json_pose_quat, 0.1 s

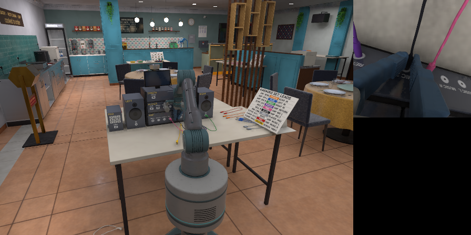R 725 -46 853, 24 4 -97, -15 99 0, 10. Base. Camera -931 313 1511, 91 -20 -36, -22 -98 -1
{"arm": {"position": [0.725, -0.046, 0.853], "rotation": [0.124, -0.073, 0.990, 0.010], "gripper": 0.010}, "base": [0.000, 0.000, 0.000]}

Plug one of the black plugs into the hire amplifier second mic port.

{"arm": {"position": [0.731, -0.045, 0.853], "rotation": [0.126, -0.074, 0.989, 0.010], "gripper": 0.000}}
